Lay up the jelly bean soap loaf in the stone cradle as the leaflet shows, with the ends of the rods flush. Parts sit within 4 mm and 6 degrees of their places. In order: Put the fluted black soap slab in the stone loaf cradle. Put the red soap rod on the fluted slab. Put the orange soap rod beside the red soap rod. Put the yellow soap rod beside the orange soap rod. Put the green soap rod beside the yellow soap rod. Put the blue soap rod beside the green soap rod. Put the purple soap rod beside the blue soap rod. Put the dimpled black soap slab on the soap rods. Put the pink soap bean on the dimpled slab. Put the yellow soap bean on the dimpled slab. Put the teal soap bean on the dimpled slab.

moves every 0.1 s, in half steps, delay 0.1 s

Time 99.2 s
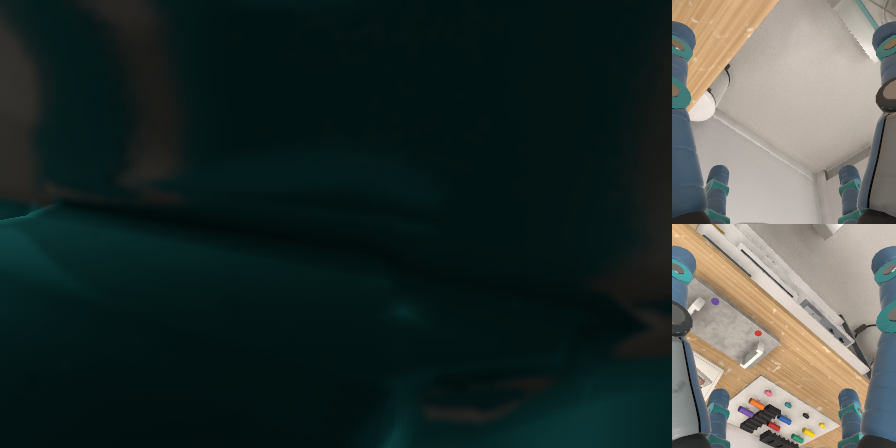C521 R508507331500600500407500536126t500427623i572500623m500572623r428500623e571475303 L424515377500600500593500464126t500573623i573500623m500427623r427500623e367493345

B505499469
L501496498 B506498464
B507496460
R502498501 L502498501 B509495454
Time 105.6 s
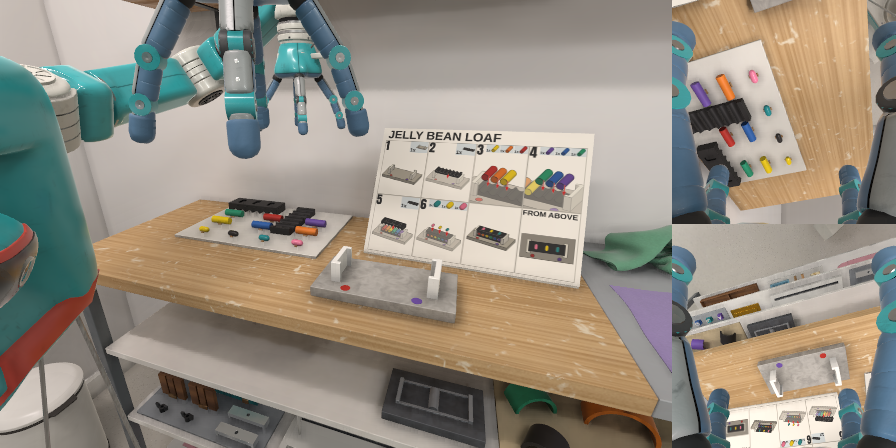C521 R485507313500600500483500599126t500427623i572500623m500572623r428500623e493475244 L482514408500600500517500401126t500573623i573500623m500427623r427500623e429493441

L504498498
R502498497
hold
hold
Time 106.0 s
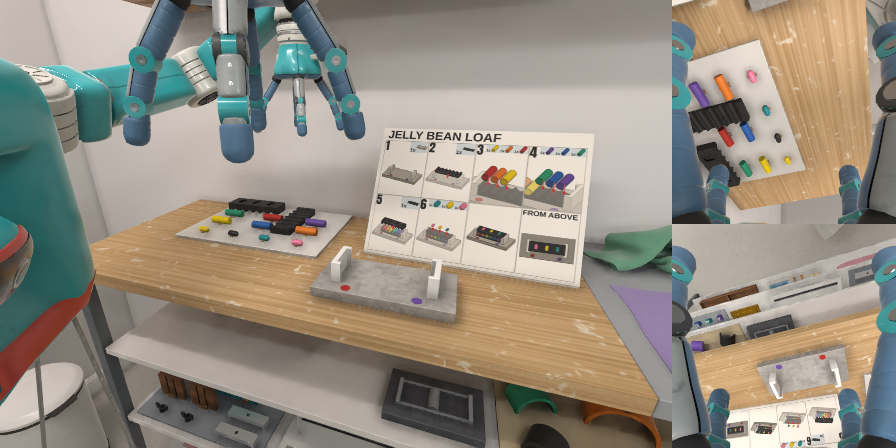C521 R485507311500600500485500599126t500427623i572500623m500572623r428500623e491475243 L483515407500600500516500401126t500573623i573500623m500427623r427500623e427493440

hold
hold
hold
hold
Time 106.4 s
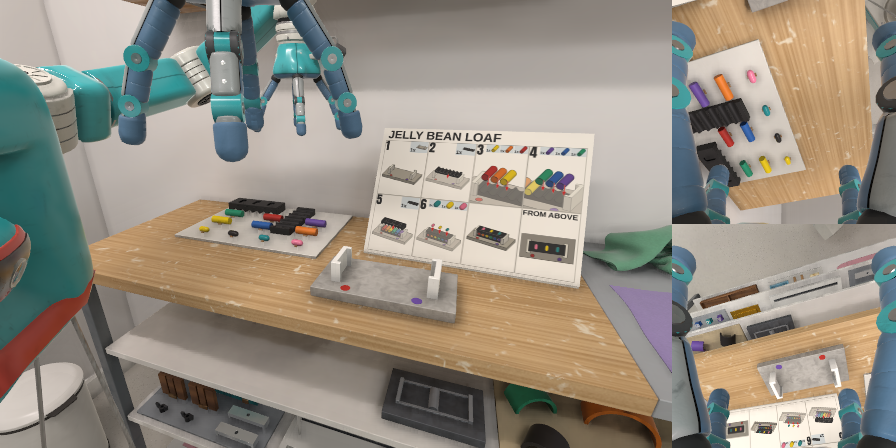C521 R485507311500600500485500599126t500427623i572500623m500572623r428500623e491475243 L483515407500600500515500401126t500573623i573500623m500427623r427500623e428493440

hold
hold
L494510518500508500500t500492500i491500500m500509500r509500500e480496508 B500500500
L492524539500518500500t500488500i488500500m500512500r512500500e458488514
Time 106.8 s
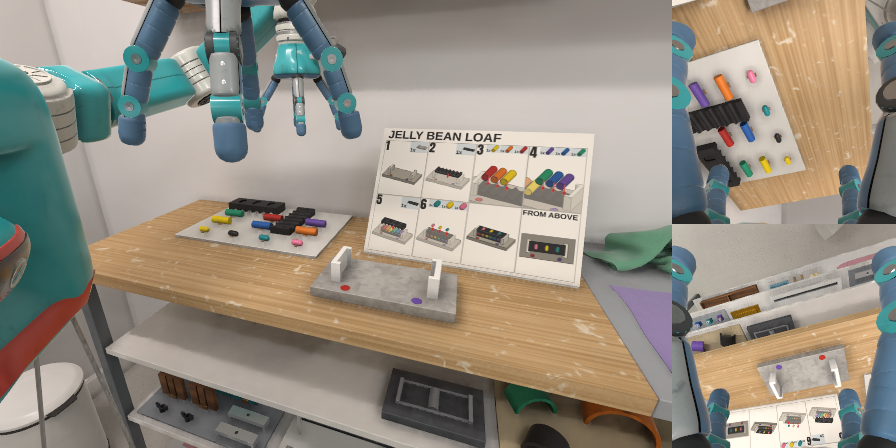C521 R485507311500600500485500599126t500427623i572500623m500572623r428500623e491475243 L483515407500600500514500401126t500573623i573500623m500427623r427500623e428493440

L489536556500528500500t500489500i489500500m500511500r511500500e444484516
L482542563500534500500t500495501i492500502m500508502r508500502e441490517
L481544565500536500500t500503500i499500500m500501500r501500500
L486546564500536500500t500501499i499500499m500501499r501500499
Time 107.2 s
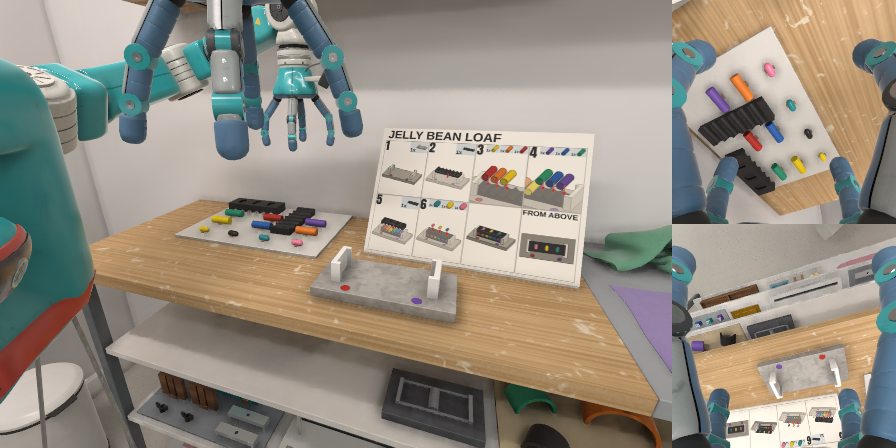C521 R485506311500600500485500599126t500427623i572500623m500572623r428500623e491475243 L481524420499600500492500400108t500561624i560500624m500440624r440500624e417491443

L487544562500538500500t500499499
L483540562501538498500t500496500i496500500m500504500r504500500
L482538559501538498500t500485501i479500500m500520500r520500500
L488538558500538500500t500499500i501500500m500499500r499500500
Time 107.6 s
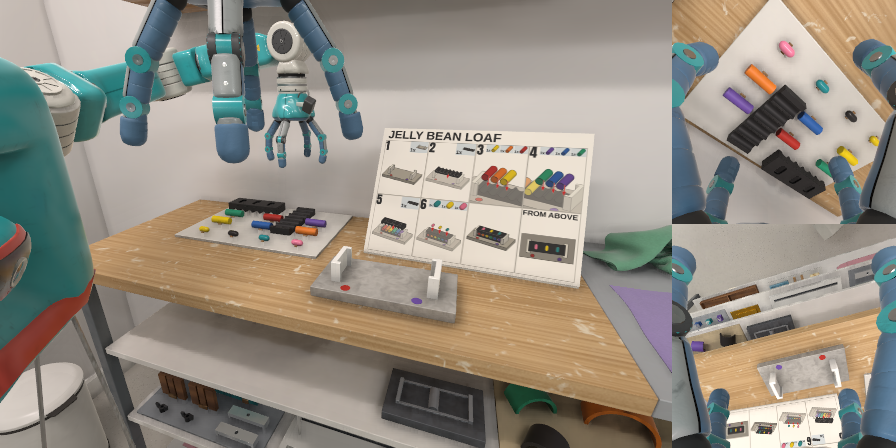C521 R485507311500600500485500599126t500427623i572500623m500572623r428500623e491475243 L477534433500600500465500406105t500560623i558500623m500442623r442500623e408491445

L491540557500538500500
L488542558500538500500
L485540558500538500500
L485540558500538500500
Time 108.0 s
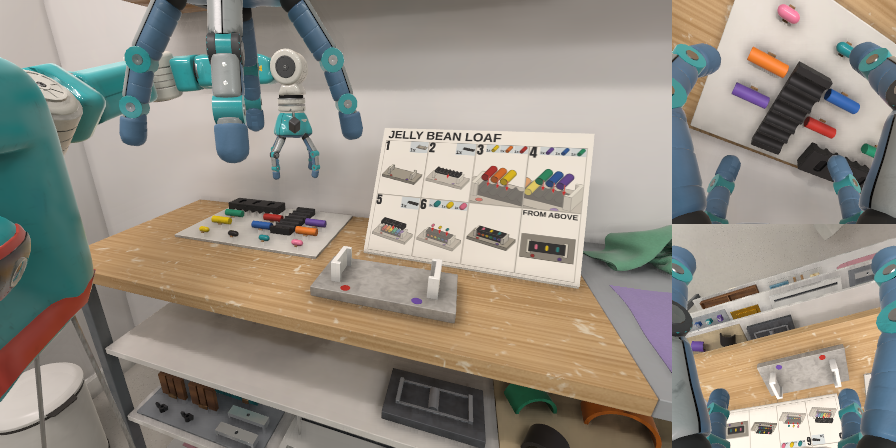C521 R485507311500600500485500599126t500427623i572500623m500572623r428500623e491475243 L475544446499600500439499420104t500559623i558500623m500442623r442500623e403492446

L485544563501538498500
L482550566501538498500
L482558566500538500500
L484564560500536500500
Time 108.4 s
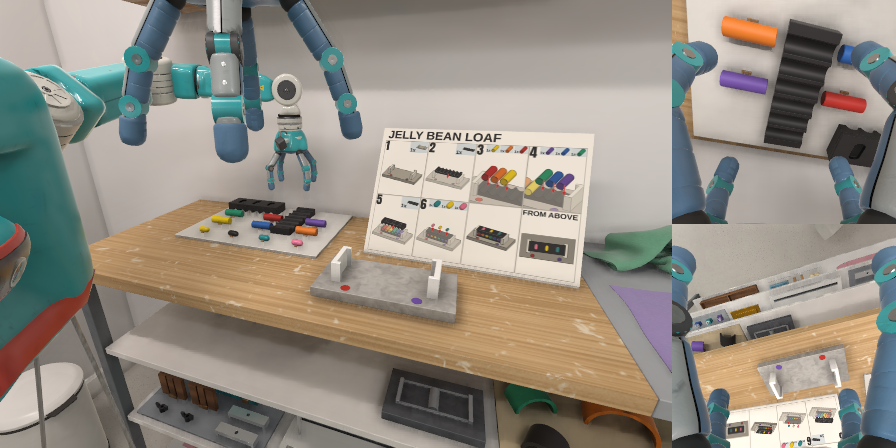C521 R485507311500600500485500599126t500427623i572500623m500572623r428500623e491475243 L471555460500600500419500441106t500560623i559500623m500441623r441500623e400494446

L488574548500528500500
L492580536500518500500
L495568521
L499548509501502498500
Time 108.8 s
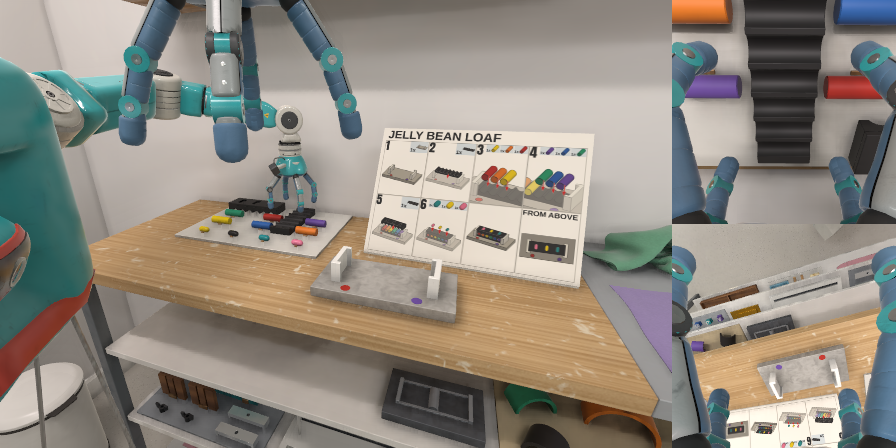C521 R485507311500600500485500599126t500427623i572500623m500572623r428500623e491475243 L469570469500600499410499456106t500560623i559500623m500441623r441500623e402501447

L499524502
hold
hold
hold
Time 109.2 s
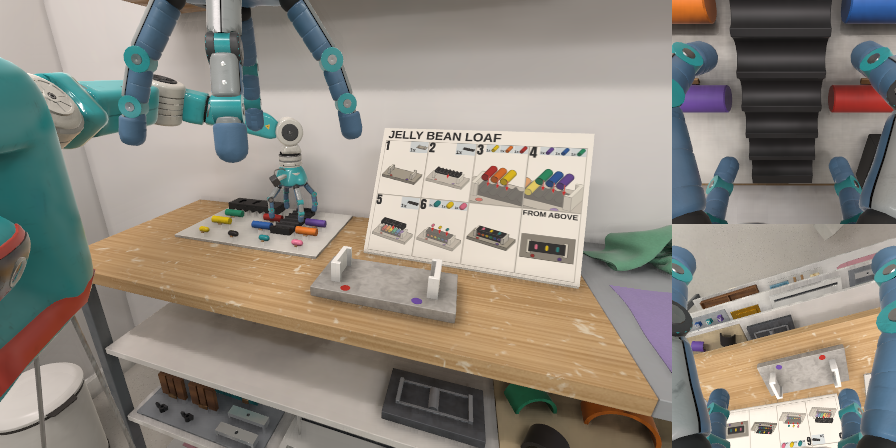C521 R485507311500600500485500599126t500427623i572500623m500572623r428500623e491475243 L469577471500600500410500457106t500560623i559500623m500441623r441500623e403504447

hold
hold
L498494499
L497492500
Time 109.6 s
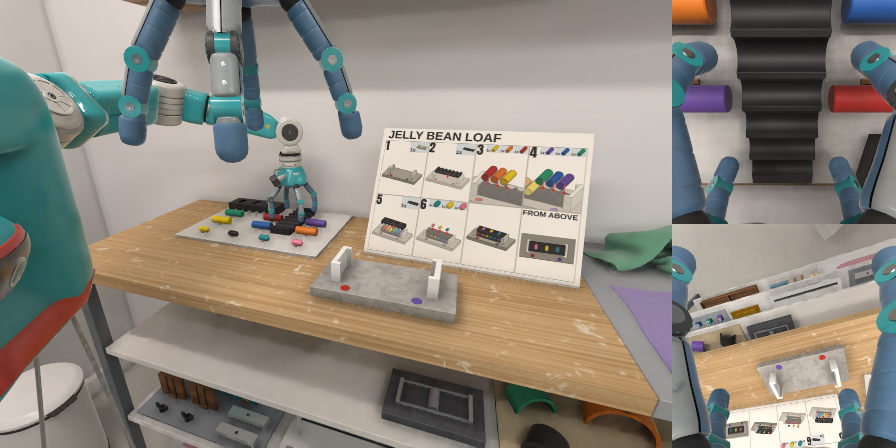C521 R485507311500600500485500599126t500427623i572500623m500572623r428500623e491475243 L469577471500600500410500457106t500560623i559500623m500441623r441500623e403504447

hold
hold
hold
L500502497
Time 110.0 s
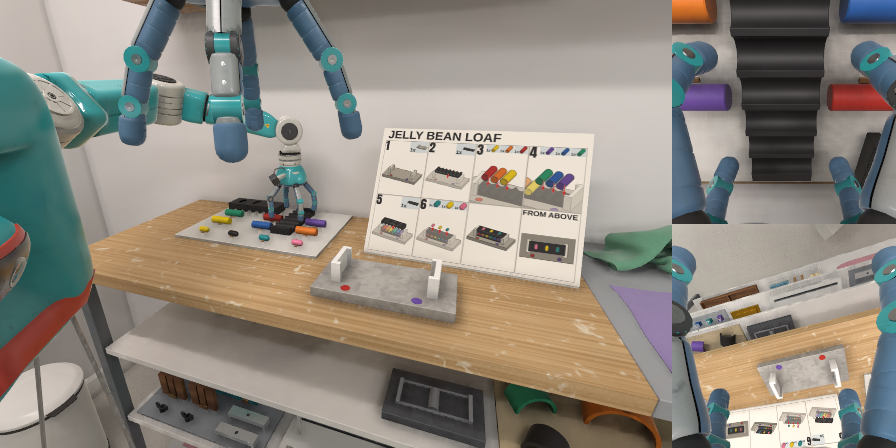C521 R485507311500600500485500599126t500427623i572500623m500572623r428500623e491475243 L469577471500600500410500457106t500560623i559500623m500441623r441500623e403504447

L501506496
L501510496
L500510497
L498510499
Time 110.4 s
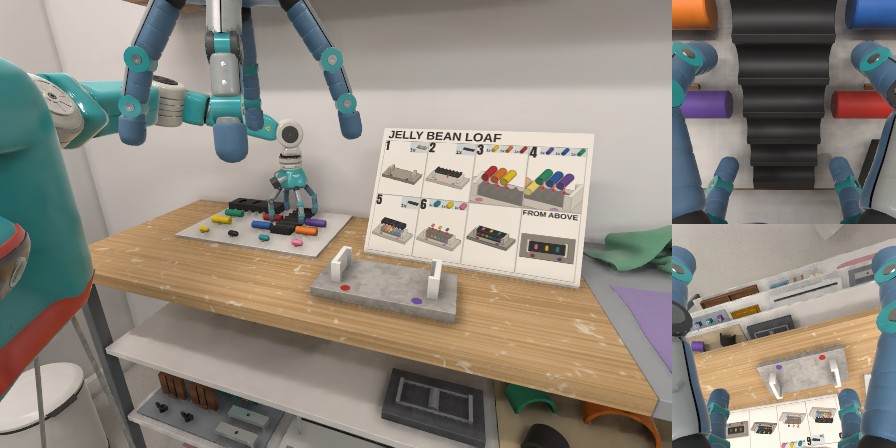C521 R485507311500600500485500599126t500427623i572500623m500572623r428500623e491475243 L469579470500600500410500457106t500560623i559500623m500441623r441500623e403505447

L497510500
L497510500
L498508499
L498504499
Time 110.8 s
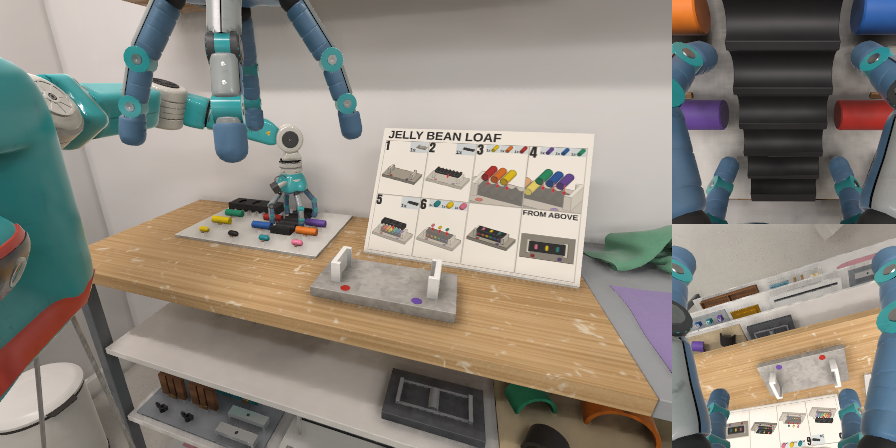C521 R485507311500600500485500599126t500427623i572500623m500572623r428500623e491475243 L469582470500600500410500457106t500560623i559500623m500441623r441500623e404506447

hold
hold
hold
Lt500491500i492500500m500508500r508500500
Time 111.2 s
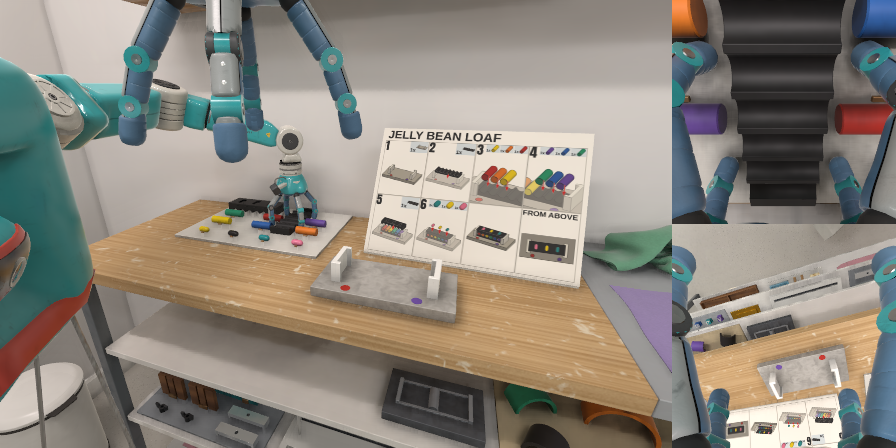C521 R485507311500600500485500599126t500427623i572500623m500572623r428500623e491475243 L469583470500600500410500457106t500560623i559500623m500441623r441500623e404506447

Lt500488500i488500500m500512500r512500500
Lt500489500i488500500m500512500r512500500
Lt500493500i488500500m500512500r512500500
Lt500496500i495500500m500505500r505500500
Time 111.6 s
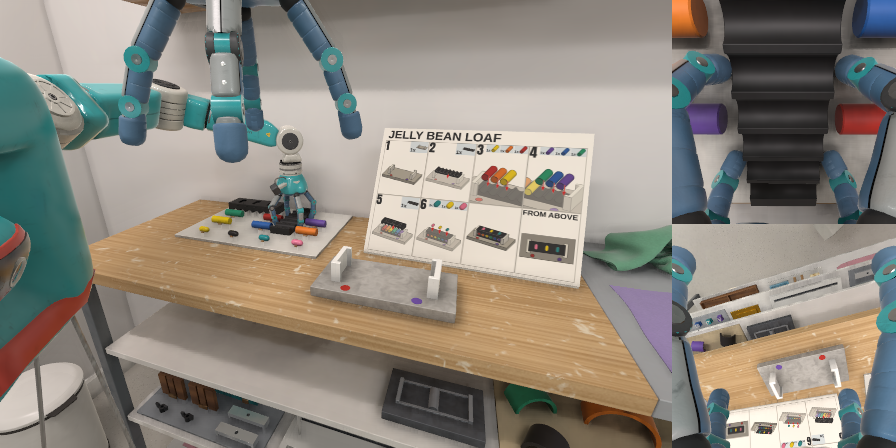C521 R485507311500600500485500599126t500427623i572500623m500572623r428500623e491475243 L469583470500600500410500457084t500549623i549500623m500451623r451500623e404506447

Lt500499500i501500500m500499500r499500500
Lt500498500i486500498m500514498r514500498
Lt500487499i471500494m500529494r529500494
Lt500478496i461500488m500540488r540500488
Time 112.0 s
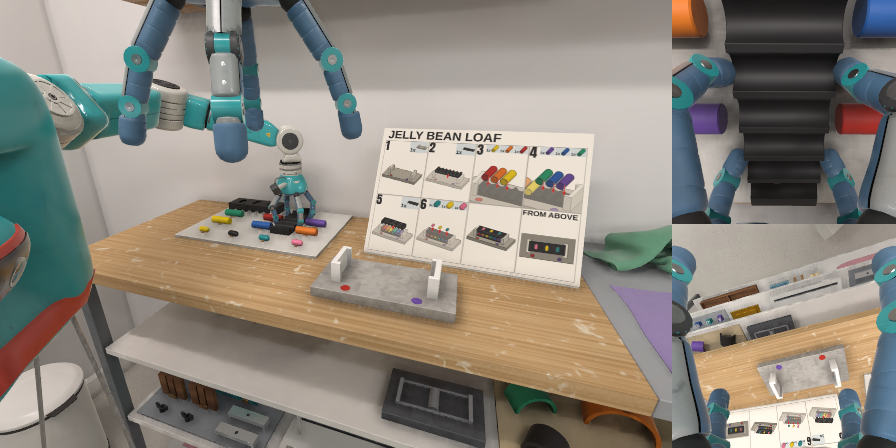C521 R485507311500600500485500599126t500427623i572500623m500572623r428500623e491475243 L469583470500600500410500457082t500548623i547500623m500453623r453500623e404506447

Lt500477496i465500489m500536489
Lt500479496i467500490r537500488
L500484500t500482497i470500491m500532491r534500490
L498464499t500483498i471501492m499531492r533501491
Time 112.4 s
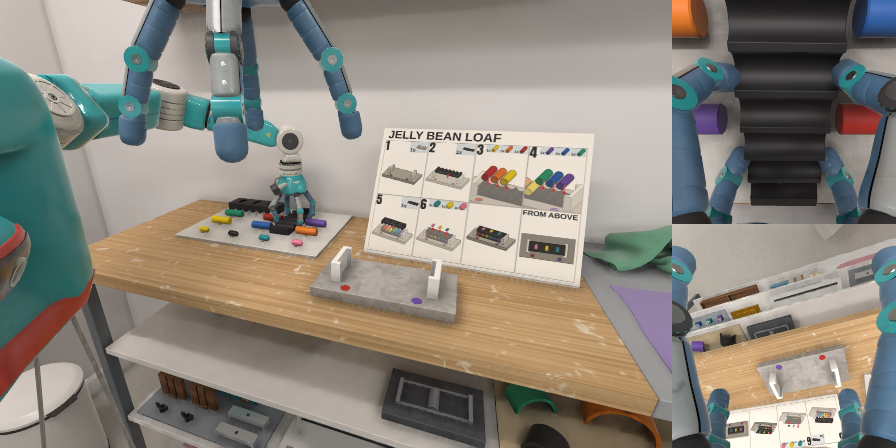C521 R485507311500600500485500599126t500427623i572500623m500572623r428500623e491475243 L469583470500600500410500457077t500547623i543500623m500456623r455500623e404506447

L497446498500496500500t500484498i472501493m499529493r532501492
L498440496500488500500i473501493m499529493r531501492
L508442486500480500500i474501493m499528493r531501492
L519450470500472500500t500485498i474501493m499528493r530501492
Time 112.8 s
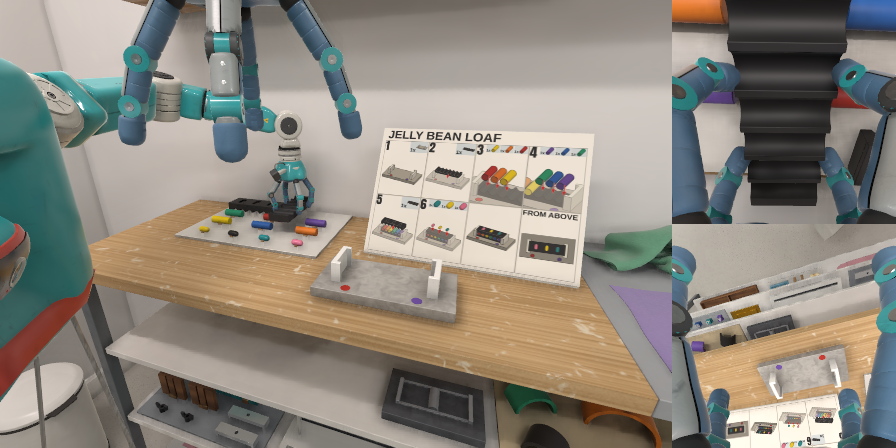C521 R485507311500600500485500599126t500427623i572500623m500572623r428500623e491475243 L469572469500600500413500451077t500547623i543500623m500456623r455500623e402502447

L529460452500466500500i474501494m499528493r530501493
L537472435500464500500i474501494m499528493r530501493
L544482428500464500500i474502494m499528493r530502493
L546488429500464500500i474502493m498528493r530502492
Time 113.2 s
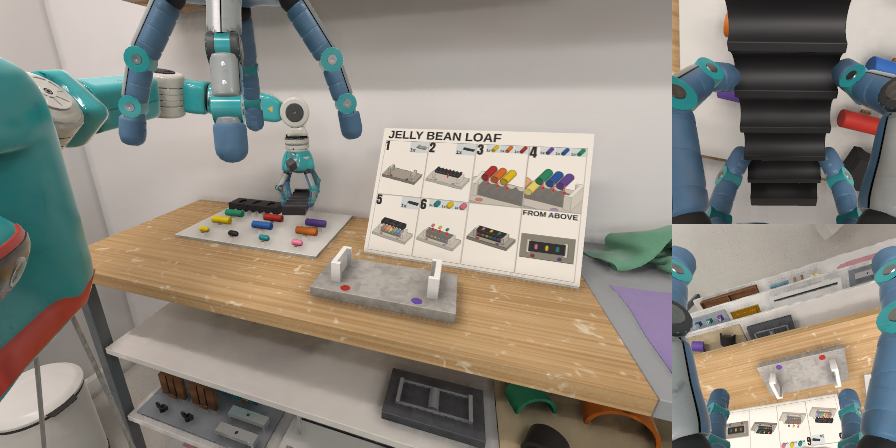C521 R485507311500600500485500599126t500427623i572500623m500572623r428500623e491475243 L477565458500600500428500431077t500547623i543500623m500456623r455500623e405500447

L543492433500464500500i474502493m498528493r530502492
L541496436500464500500i474502493m498528493r530502492
L539496435500464500500i474502494m498528493r530502493
L538496436500464500500i474502494m498528493r530502493
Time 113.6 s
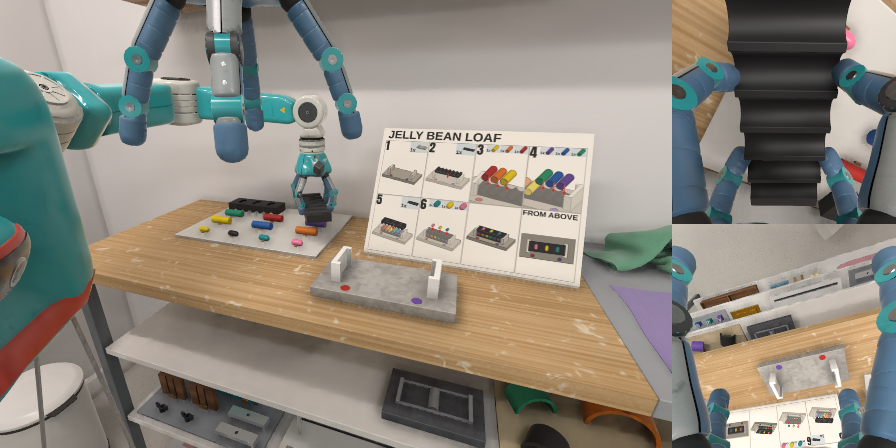C521 R485507311500600500485500599126t500427623i572500623m500572623r428500623e491475243 L487564443500600500449500414077t500547623i543500623m500456623r455500623e413505446

L538496436498464499500i474502494m498528493r530502493
L537498438498464499500i474503493m498528493r530502492
L535498437500464500500i474503493m498528493r530503492
L537494438500464500500i474503494m497528493r530503493
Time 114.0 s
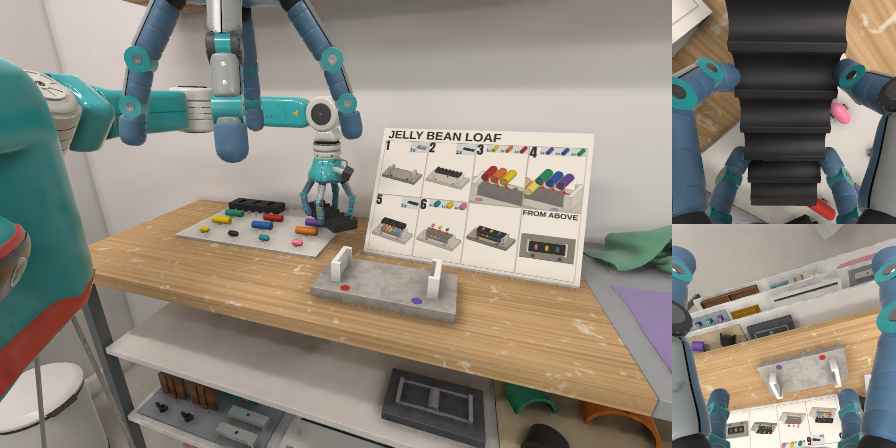C521 R485507311500600500485500599126t500427623i572500623m500572623r428500623e491475243 L495565431500600500471500404077t500547623i543500623m500456623r455500623e423509443

L538494436500464500500i474503494m497528493r530503493
L538496434500464500500i474503494m497528493r530503493
L540496430500464500500i474503493m497528493r530503492
L543494430500466500500i474503493m497528493r530503492
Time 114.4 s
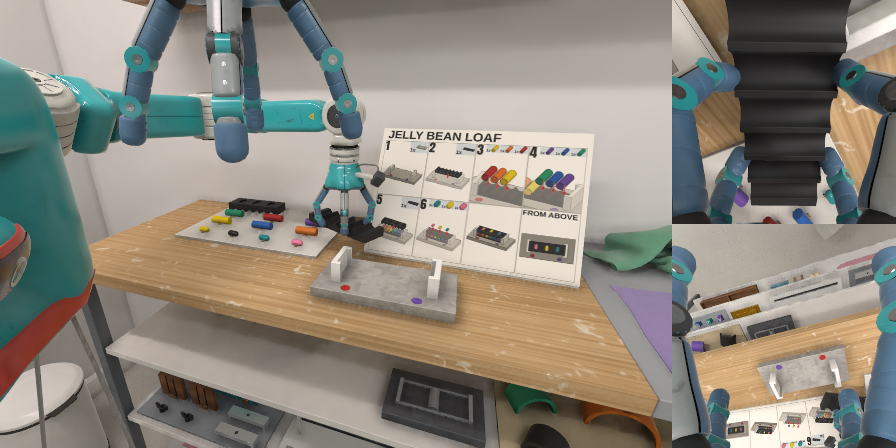C521 R485507311500600500485500599126t500427623i572500623m500572623r428500623e491475243 L505565415499600500502500400077t500547623i543500623m500456623r455500623e434512438

L545494427501466498500i474503494m497528493r530503493
L550496420501468498500i474504494m497527493r530503492
L549498422500470500500i474504494m497527493r530504492
L544502428498468499500i475504494m497527494r530504493
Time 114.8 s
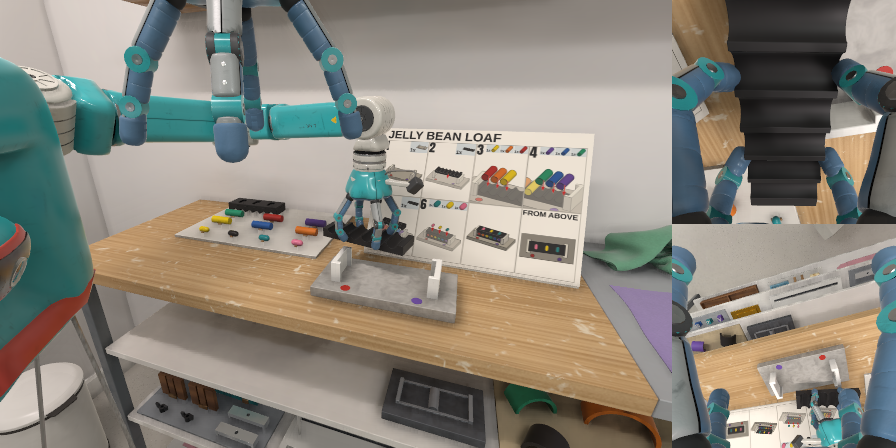C521 R485507311500600500485500599126t500427623i572500623m500572623r428500623e491475243 L516565399499600500527500404077t500547623i543500623m500456623r455500623e447515429

L533506447500472497500i475504494m496527494r530504493
L518508468501480498500i475504494m496527494r530504493
L506508485500490500500i475504494m496527494r530504493
L502502494i475504494m496527494r530504493
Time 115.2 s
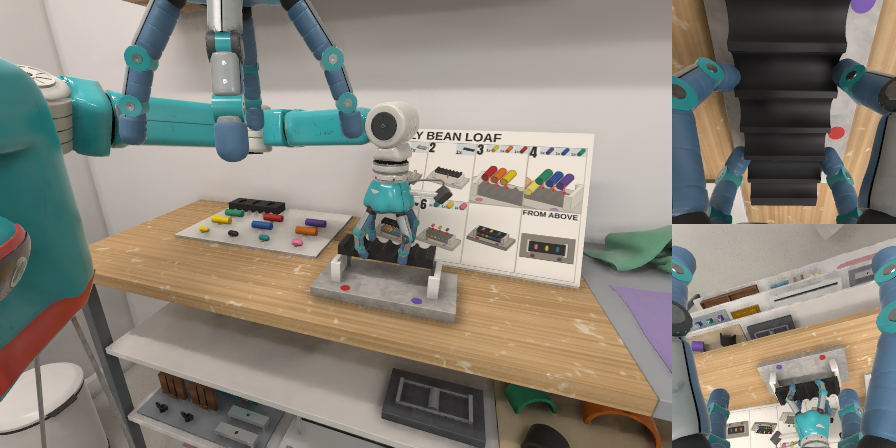C521 R485507311500600500485500599126t500427623i572500623m500572623r428500623e491475243 L522567389500600500544500410077t500547623i543500623m500456623r455500623e456517420

L498498499t500484498i475504494m496527494r530504493
Li475504494m496527494r530504493
Li475504494m496527494r530504493
L498496499500498500500i475504495m496526494r530504493
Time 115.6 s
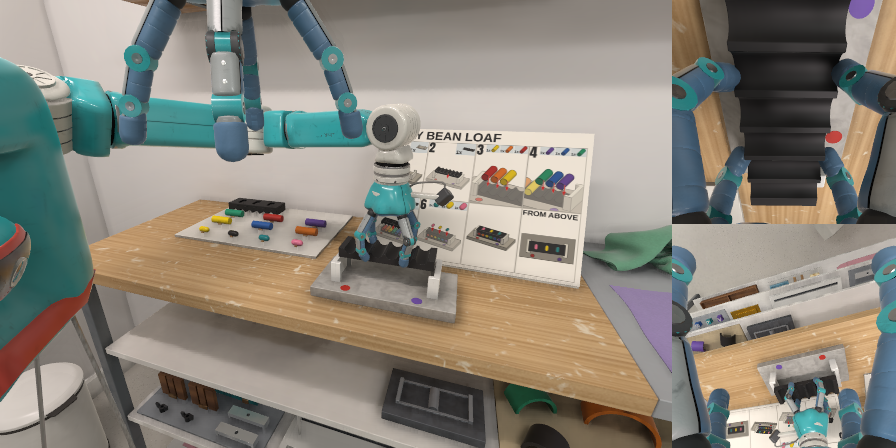C521 R485507311500600500485500599126t500427623i572500623m500572623r428500623e491475243 L522568389500600500544500410077t500547623i543500623m500456623r455500623e457518419

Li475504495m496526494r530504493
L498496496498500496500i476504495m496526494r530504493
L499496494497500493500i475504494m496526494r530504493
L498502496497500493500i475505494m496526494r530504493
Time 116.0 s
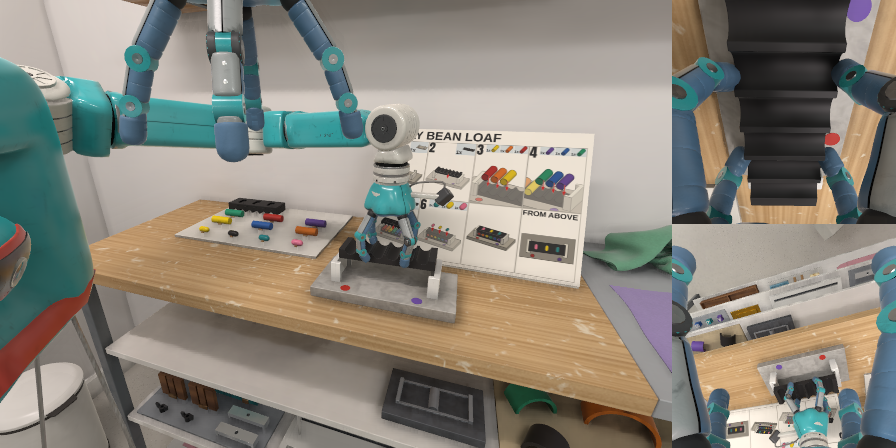C521 R485507311500600500485500599126t500427623i572500623m500572623r428500623e491475243 L522568388501600499545499411077t500547623i543500623m500456623r455500623e456518420

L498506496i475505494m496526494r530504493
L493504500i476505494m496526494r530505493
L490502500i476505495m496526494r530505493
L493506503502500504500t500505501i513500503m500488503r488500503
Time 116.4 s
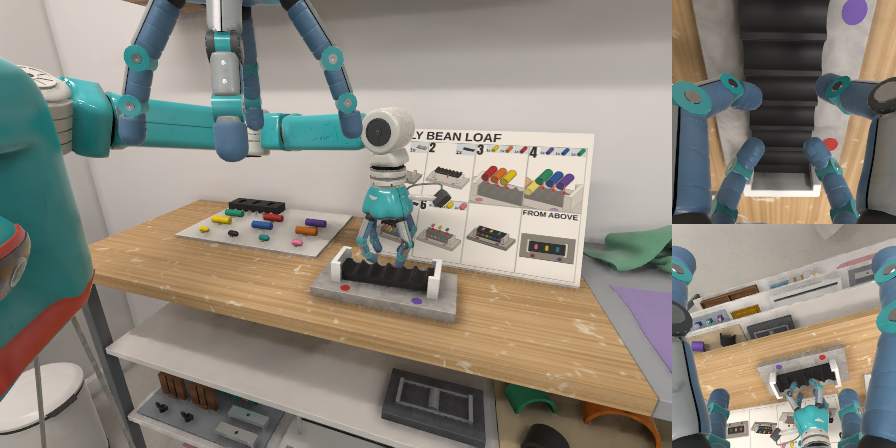C521 R485507311500600500485500599126t500427623i572500623m500572623r428500623e491475243 L522569387504600498545497411051t500535622i527500620m500471620r471500621e455519421

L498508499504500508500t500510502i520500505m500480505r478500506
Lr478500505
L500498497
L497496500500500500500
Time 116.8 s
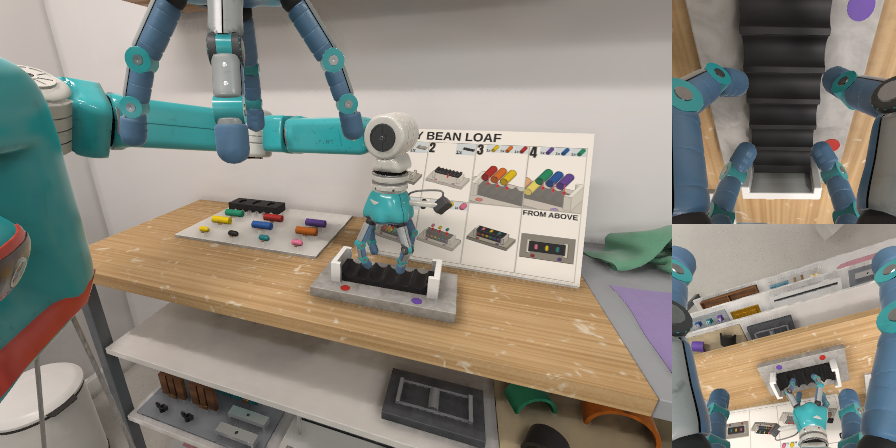C521 R485507311500600500485500599126t500427623i572500623m500572623r428500623e491475243 L522571388500600500545500411067t500541623i540500623m500461623r461500623e456519419

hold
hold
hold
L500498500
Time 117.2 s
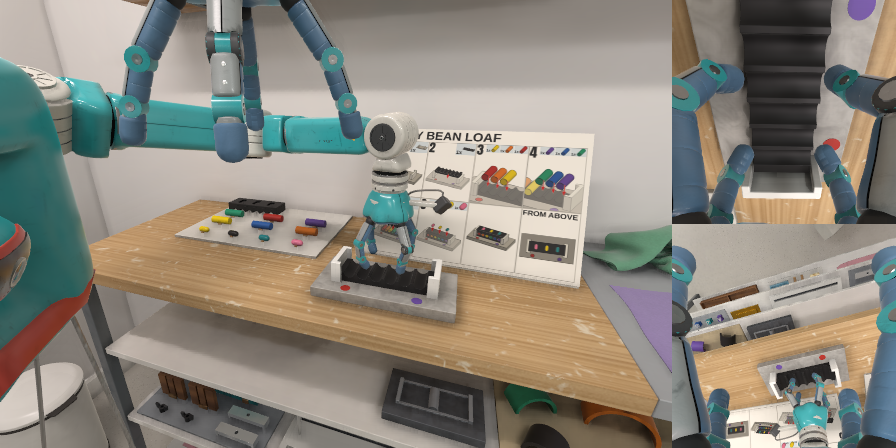C521 R485507311500600500485500599126t500427623i572500623m500572623r428500623e491475243 L522571388500600500545500411070t500542623i542500623m500459623r458500623e456519419

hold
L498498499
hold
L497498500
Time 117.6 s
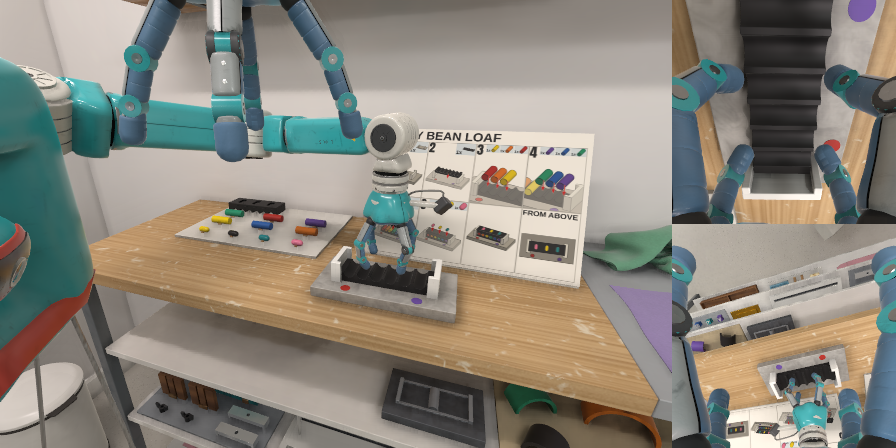C521 R485507311500600500485500599126t500427623i572500623m500572623r428500623e491475243 L522571388500600500545500411070t500542623i542500623m500459623r458500623e456519419

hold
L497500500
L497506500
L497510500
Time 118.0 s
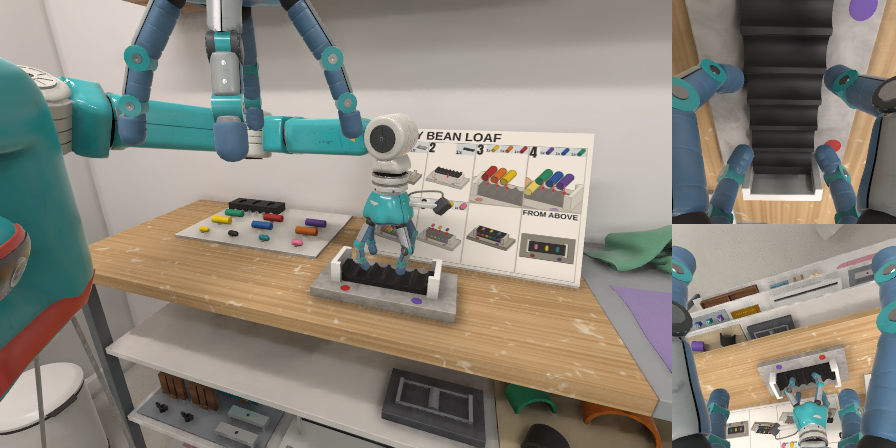C521 R485507311500600500485500599126t500427623i572500623m500572623r428500623e491475243 L522571388500600500545500411070t500542623i542500623m500459623r458500623e456519419

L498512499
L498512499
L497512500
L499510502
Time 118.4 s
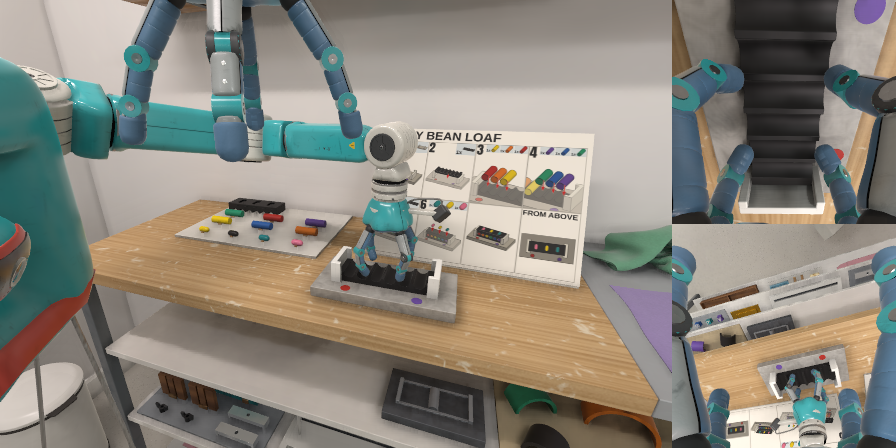C521 R485507311500600500485500599126t500427623i572500623m500572623r428500623e491475243 L522574388500600500545500411070t500542623i542500623m500459623r458500623e456521419

L500510500
L498514499
L498518499
L498518499t500499500r501500500
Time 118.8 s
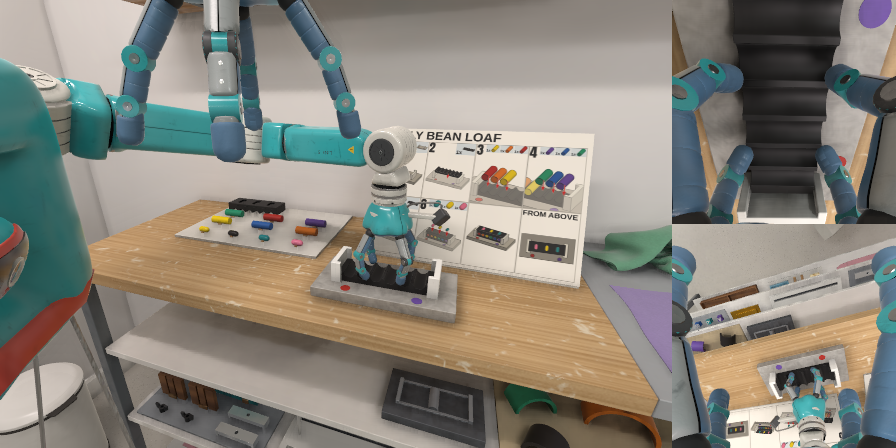C521 R485507311500600500485500599126t500427623i572500623m500572623r428500623e491475243 L522576388501600500545499411073t500543623i543500623m500457623r457500623e456522419

Li497500500
L497512500r503500500
Lt500497500i496500500m500503501r504500500
Lt500496500m500504501
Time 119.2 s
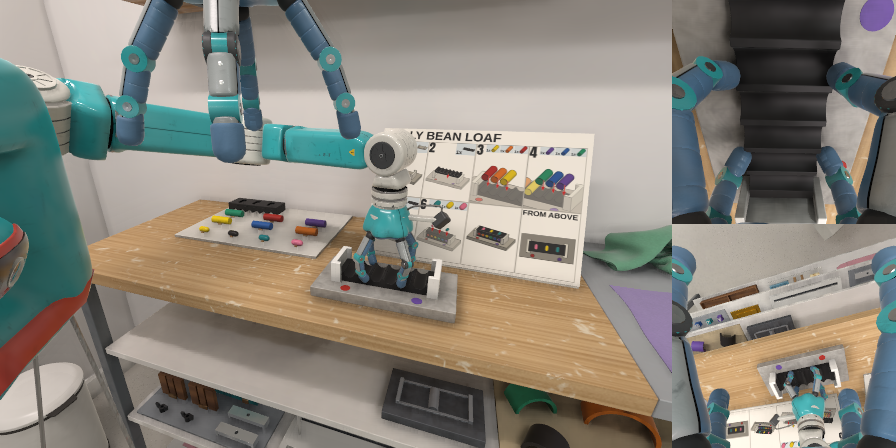C521 R485507311500600500485500599126t500427623i572500623m500572623r428500623e491475243 L522577387501600500545500411074t500544623i544500623m500456623r456500623e456522418

Lt500502500i501500500m500499501r499500500
Lt500519501i518500501m500482502r482500501
Lt500543492i542500492m500458493r458500492
Lt500552481i554500479m500443480r445500479
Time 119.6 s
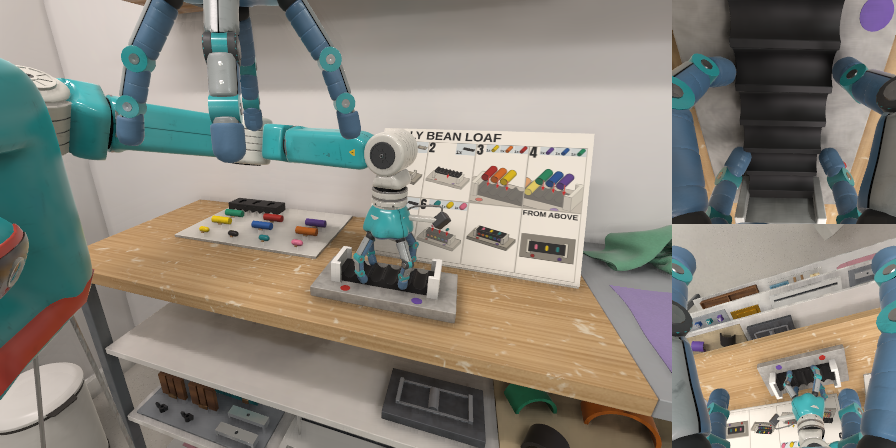C521 R485507311500600500485500599126t500427623i572500623m500572623r428500623e491475243 L522577387500600500545500411079t500548624i548500624m500456623r453500624e456522418

Lt500542476i545500474m500453474r454500474
hold
Lt500510490
hold
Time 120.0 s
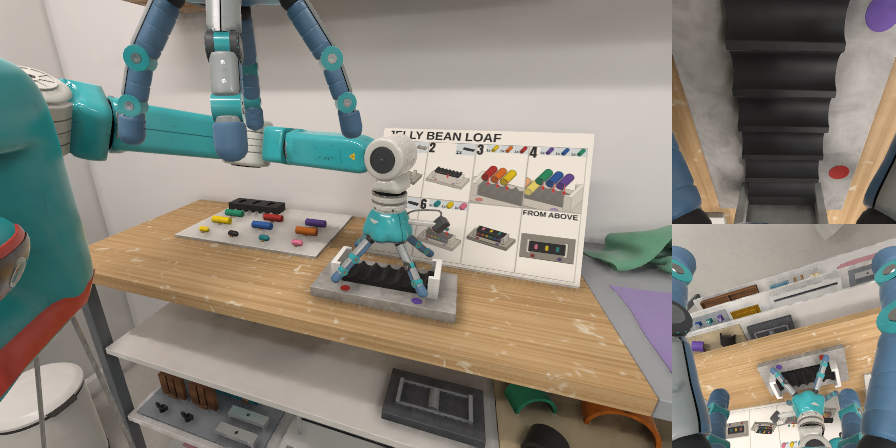C521 R485507311500600500485500599126t500427623i572500623m500572623r428500623e491475243 L522579388500600500545500411126t500602602i602500602m500397601r397500601e456523418

hold
Lt500484515m500507508
Lt500476519m500511511
Lt500479517m500511511
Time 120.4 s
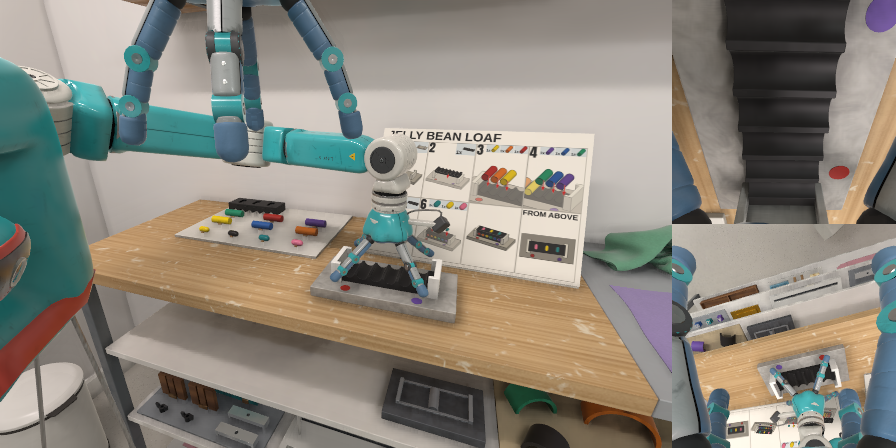C521 R485507311500600500485500599126t500427623i572500623m500572623r428500623e491475243 L522579388500600500545500411126t500598607i602500602m500399603r396500600e456523418

Lt500484509m500512510
Lt500489504m500512509
hold
Lt500496501m500508505
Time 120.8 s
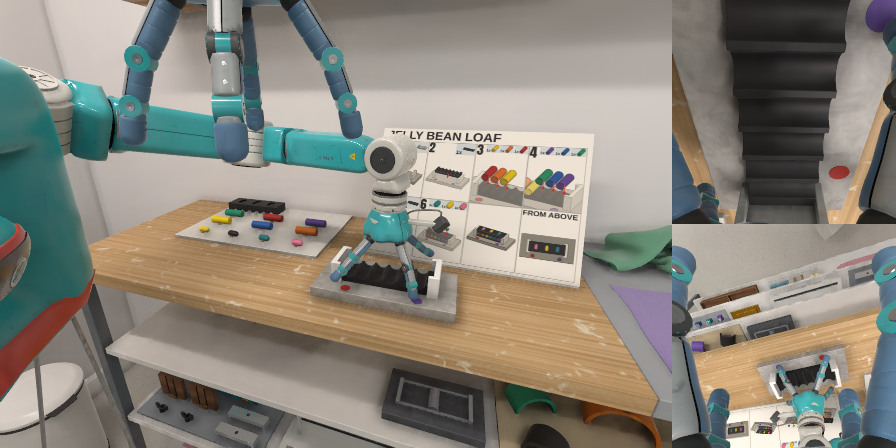C521 R485507311500600500485500599126t500427623i572500623m500572623r428500623e491475243 L522579388500600500545500411126t500576621i602500602m500413616r396500600e456523418

Lt500497501m500506503
Lm500505502
Lt500497500m500505502
Lt500496500m500506502
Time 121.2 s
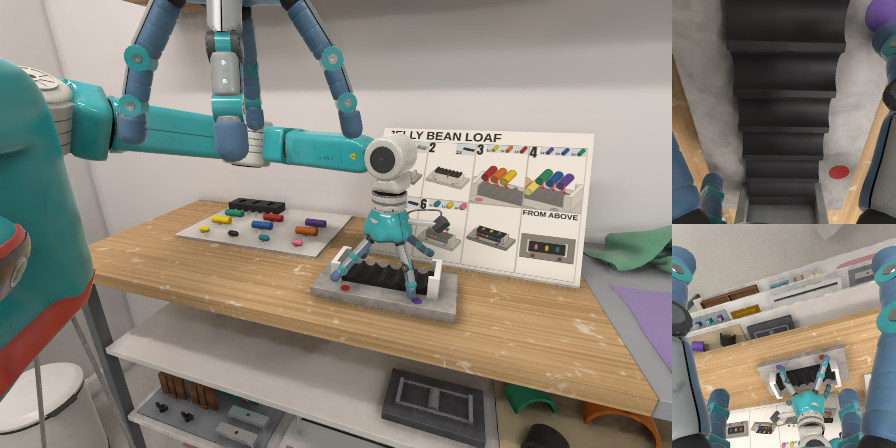C521 R485507311500600500485500599126t500427623i572500623m500572623r428500623e491475243 L522579388500600500545500411126t500572622i602500602m500420620r396500600e456523418

Lt500495501m500506502
L498492499t500494501m500506502
L498472499t500494501m500506501
L497448500t500495500m500506501
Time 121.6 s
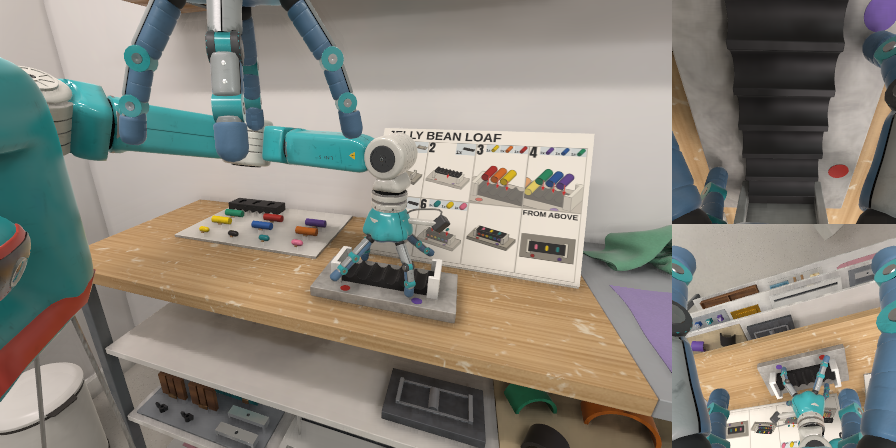C521 R485507311500600500485500599126t500427623i572500623m500572623r428500623e491475243 L522578388500600500545500411126t500566623i602500602m500427622r396500600e456523418

L489428509500494500500t500495500m500506501
L476420523500488500500t500495500m500506501
L451444544500484500500m500506500
L430476563500482500500m500506500
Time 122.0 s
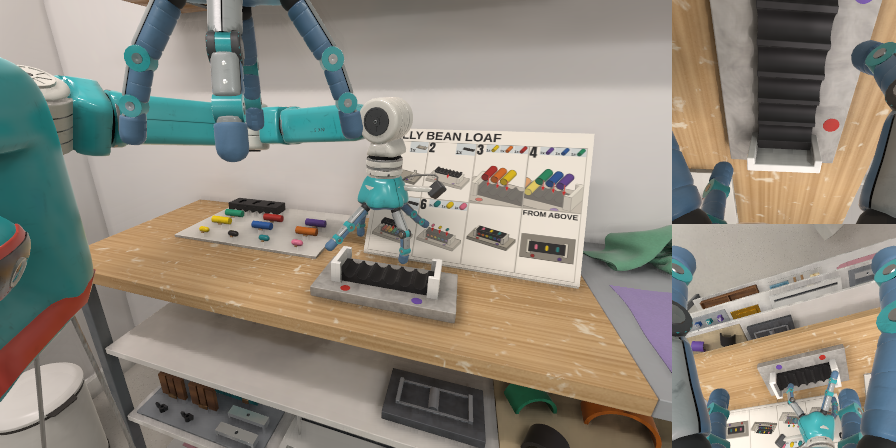C521 R485507311500600500485500599126t500427623i572500623m500572623r428500623e491475243 L518563391501600500550500414112t500559623i602500602m500434623r396500600e454516422

L419496572499480502500t500501500m500505500
L420500571499480502500
L424504571500478500500
L428504574500476500500m500501500
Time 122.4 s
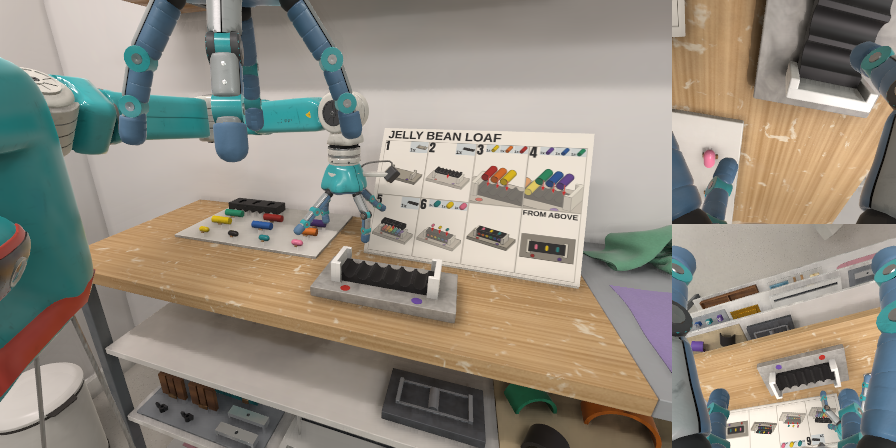C521 R485507311500600500485500599126t500427623i572500623m500572623r428500623e491475243 L501563406500600500563500422107t500559623i602500602m500439623r396500600e438514436

L428504579500476500500
L430504580499478502500
L434504585499478502500
L436502589502478501500
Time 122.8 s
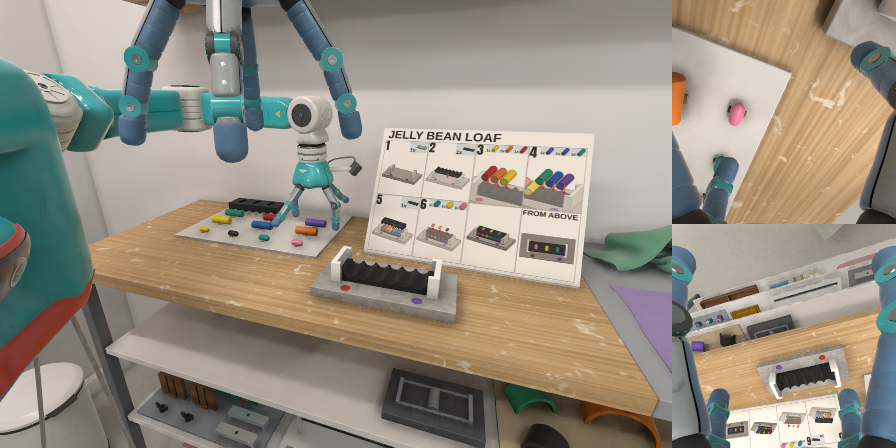C521 R485507311500600500485500599126t500427623i572500623m500572623r428500623e491475243 L486565423500600499576499435106t500560623i602500602m500440623r396500600e419508445

L438502591502480501500
L439502589500480500500
L442502591500480500500
L442504594500480500500
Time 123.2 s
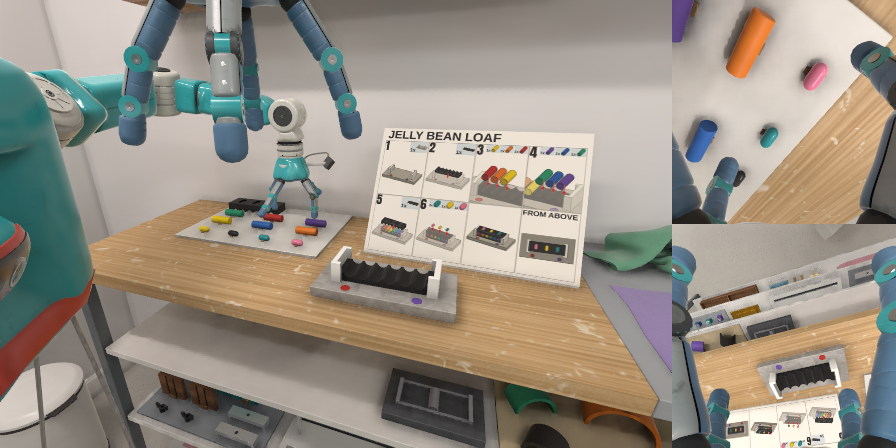C521 R485507311500600500485500599126t500427623i572500623m500572623r428500623e491475243 L472566443500600500585500448106t500560623i602500602m500440623r396500600e402500447

L444506592500482500500
L445510591500484500500
L447518588500484500500
L455526581500484500500
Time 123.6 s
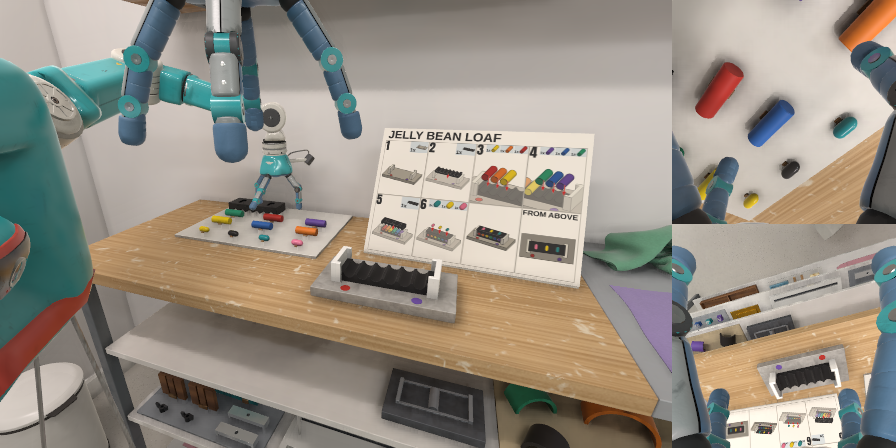C521 R485507311500600500485500599126t500427623i572500623m500572623r428500623e491475243 L461568461500600499591500458106t500560623i602500602m500440623r396500600e394492446

L468532556502488501500
L482532529502494501500
L491520513
hold
